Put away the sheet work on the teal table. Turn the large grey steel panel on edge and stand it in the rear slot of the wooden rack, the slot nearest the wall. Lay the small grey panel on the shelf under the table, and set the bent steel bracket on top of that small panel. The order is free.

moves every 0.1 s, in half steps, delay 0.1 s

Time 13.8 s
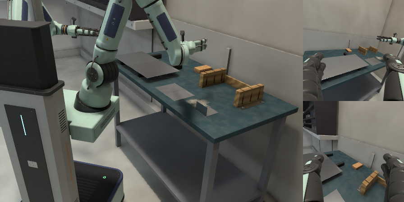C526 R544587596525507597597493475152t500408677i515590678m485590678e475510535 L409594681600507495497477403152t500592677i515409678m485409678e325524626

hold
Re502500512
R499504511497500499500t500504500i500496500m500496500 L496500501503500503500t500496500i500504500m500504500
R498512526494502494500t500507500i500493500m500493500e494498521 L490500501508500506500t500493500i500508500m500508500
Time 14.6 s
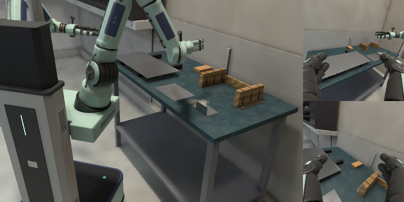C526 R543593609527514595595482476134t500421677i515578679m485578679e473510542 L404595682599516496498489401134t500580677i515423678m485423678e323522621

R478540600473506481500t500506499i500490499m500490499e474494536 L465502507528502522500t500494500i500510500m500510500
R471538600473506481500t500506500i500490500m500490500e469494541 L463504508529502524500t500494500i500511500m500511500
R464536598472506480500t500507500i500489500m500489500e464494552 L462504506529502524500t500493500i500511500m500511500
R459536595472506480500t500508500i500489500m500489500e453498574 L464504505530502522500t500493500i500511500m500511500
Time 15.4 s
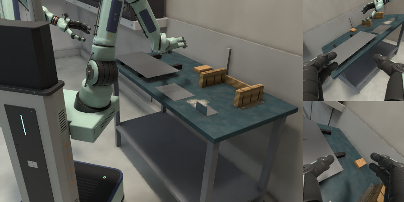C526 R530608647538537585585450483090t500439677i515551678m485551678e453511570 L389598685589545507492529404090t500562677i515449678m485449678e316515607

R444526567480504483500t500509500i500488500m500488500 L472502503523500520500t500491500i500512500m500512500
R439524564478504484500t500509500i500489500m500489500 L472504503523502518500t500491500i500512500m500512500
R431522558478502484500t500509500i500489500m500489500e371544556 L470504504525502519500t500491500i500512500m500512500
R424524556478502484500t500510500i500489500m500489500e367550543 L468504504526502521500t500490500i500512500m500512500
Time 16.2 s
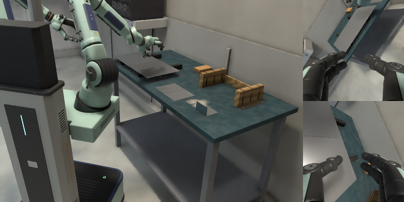C526 R500619672553550569569428499043t500463677i515529678m485529678e399531590 L376600687574563525478557421043t500537677i515472678m485472678e307512593

R399526531475504483500t500509498i500492498m500492498e376574479 L466504505528502522500t500494500
R397526525477504480500t500502500i500499500m500499500e392568472 L464504505528502522500t500498499i500501499m500501499
R396530515477504480500t500505500i500501500m500501500e417552464 L465506503528502522500t500497500
R397534506475504483500t500504499i500498500m500498500e443532462 L465506503528502522500t500497500
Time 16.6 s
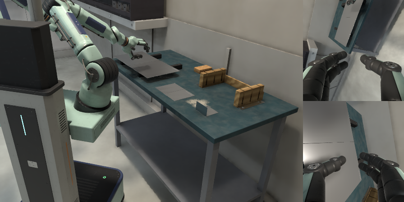C526 R479625677561553559559420510033t500469676i515525677m485525677e376545585 L368601689564567538467568434033t500530677i515475678m485475678e302512586

R397538500475502483500t500502500i500502500m500502500e467512464 L466506505530502522500t500498500
R399542495478502484500e489494474 L470506504528500520500i500500501m500500501
R407544492480502483500t500499501m500503501e508484491 L477506501520500517500
R425548497483502487500e516488512 L484504501512500511500
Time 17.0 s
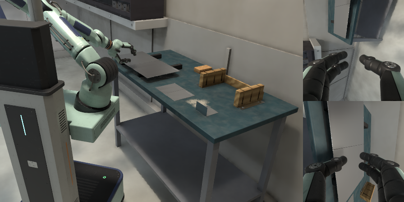C526 R458633676569553549549416523033t500471676i515527678m485527678e372546579 L361602689554567551456574449030t500527677i515475678m485475678e298512580

R464554505489502493500e519502534 L492502502506500504500
R495558510495502497500e514518542
R509548508
R510532505 L500500500
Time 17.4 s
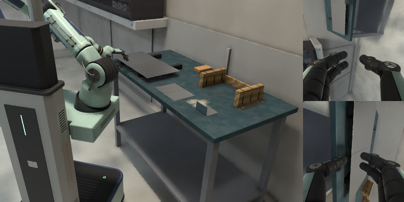C526 R452644677573552544545415527034t500471677i515527678m485528678e374549586 L359602690552567553453575452030t500527677i515475678m485475678e297513580

hold
R503504501
hold
hold
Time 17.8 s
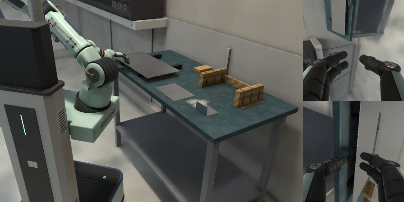C526 R453647678572553545545415527034t500471677i515527678m485528678e373551587 L359602690552567553453574452030t500527677i515475678m485475678e297512580

R510500505t500501500m500499500
R522500510t500504500i500497501m500495500
R535504518t500505500i500496501m500494500
R543506524t500505500i500496500m500494500
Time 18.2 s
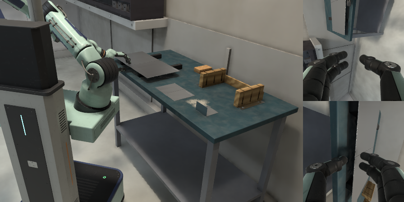C526 R457647680572553544545415527028t500474677i515525678m485524678e374552590 L359602690552567553453574452030t500527677i515475678m485475678e297512580

R544508526t500505500i500494500m500494500
R541508522t500505500i500494500m500494500
R531508517t500505500i500495500m500494500
R519504513t500505500i500494500m500494500
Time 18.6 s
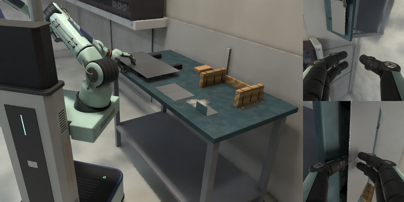C526 R465649684572553544545415528015t500480677i515519678m485517678e377555596 L359602690552567553453574452030t500527677i515475678m485475678e297512580

R511502507t500505500i500494500m500494500
Rt500505500i500494500m500500499
R500502500t500505500i500499499
Rt500505500i500500499
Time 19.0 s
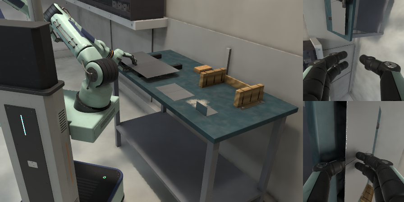C526 R466649685572553544545415527007t500486677i515515679m485515678e378556597 L359602690552567553454574452030t500527677i515475678m485475678e297512580

Rt500508496i500491496m500491497
Rt500516492i500482493m500482494
Rt500522487i500476490m500476491
Rm500478491
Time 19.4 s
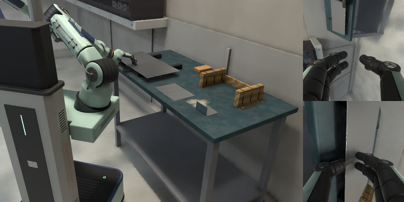C526 R466649685573552545544415527001t500490675i515514678m485513677e377557597 L359602690552567553453574452030t500527677i515475678m485475678e297512580

hold
hold
hold
R500486500
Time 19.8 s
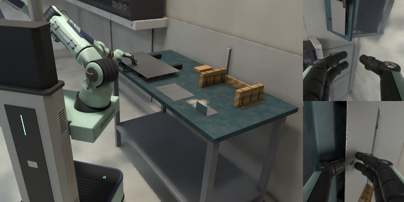C526 R466649685574551545543414526001t500490675i515513678m485513677e375558597 L359602690552567553453574452030t500527677i515475678m485475678e297512580

R502466499
R507438502
R510418505i500482492m500482492
R518408509e571410479
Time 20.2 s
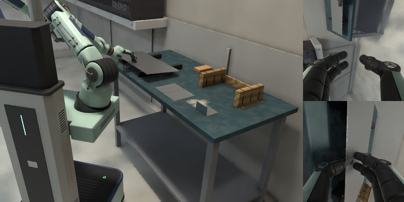C526 R467639686573552545544414527000t500488675i515508676m485508676e383547594 L359602690552567553454574452030t500527677i515475678m485475678e297513580

R523408513t500523487i500486493m500486493e570422482
R531410517e569434486
R536414522e570444488
R542420524
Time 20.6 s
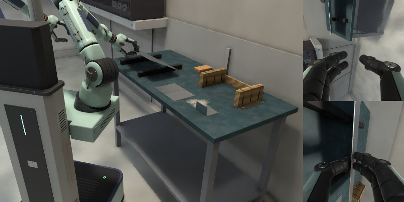C526 R473621690572553544545415528000t500490675i515508676m485508676e397533591 L359602690552567553453574452030t500527677i515475678m485475678e297512580

R545426528500500500500
R550430532
R555434535
R559438532
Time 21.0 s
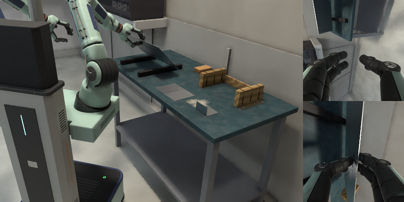C526 R483607696572553544546416528000t500490674i515508676m485508676e411526591 L359602690552567553454574452030t500527677i515475678m485475678e297512580

R559438525
R551426502
R539414477t500520489m500484492
R535408453
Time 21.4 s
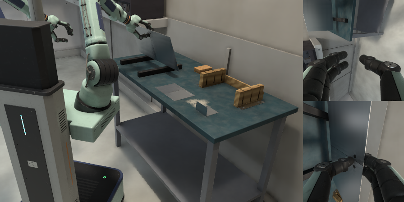C526 R494594697572554544546416529000t500490674i515510678m485511678e424520588 L360603690552567553453574452030t500527677i515475678m485475678e297512580

R544418442504500494500
R560446432
R569466427504500492500
R578478422506502492500
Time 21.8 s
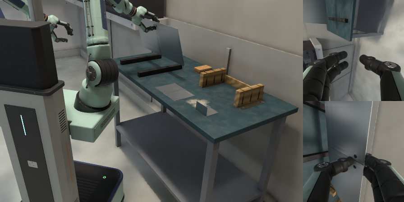C526 R507583684572552545545415528000t500490674i515510678m485510678e432512574 L359603690552567553453574452030t500527677i515475678m485475678e297512580

R578482422506502492500
R576482423506502492500
R575480421503502491500
R577480420503502491500t500520490i500483491m500482490
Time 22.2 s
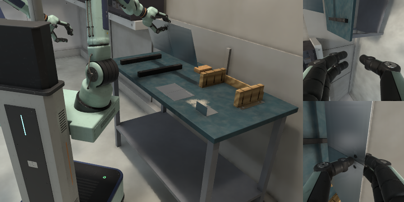C526 R524580668575548546541413525000t500490674i515510678m485510678e437508563 L360602690552567553453574452030t500527677i515475678m485475678e297512580

R580480422506502492500
R580480422506502492500e535490451
R578480422505500490500e545492445
R578478422505500490500
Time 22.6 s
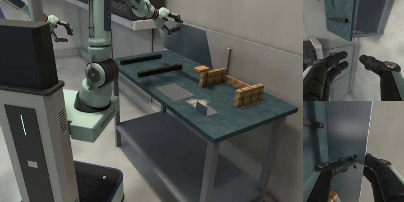C526 R541578652576545547538411523000t500490674i515510678m485510678e446506552 L360602690552567553453574452030t500527677i515475678m485475678e297512580

R578478422505502490500
R578480422
R577482420503502491500
R575484419503502491500
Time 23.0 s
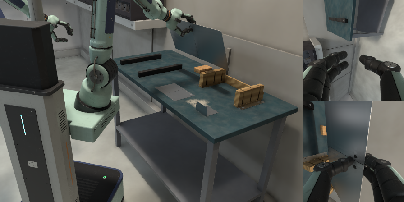C526 R558575636578541547535409521000t500490674i515510678m485510678e453505542 L360603690552567553453574452030t500527677i515475678m485475678e297512580

R569488421504502492500
R561492423
R555494423
R551496425503500495500t500519491m500481490
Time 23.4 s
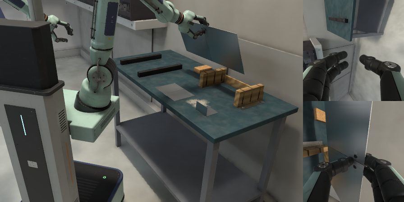C526 R571575620579540547534408520000t500490674i515510678m485510678e458506534 L360602690552567553453574452030t500527677i515475678m485475678e297512580

R549496430
R546498433
R544498435
R541498438504502494500
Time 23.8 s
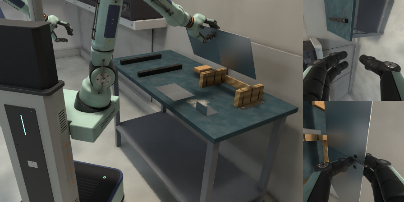C526 R582577605579540547534408520000t500490674i515510678m485510678e463507527 L360602690552567553453574452030t500527677i515475678m485475678e297512580

R539498439504502492500
R535502440
R533506441
R526506452503500495500
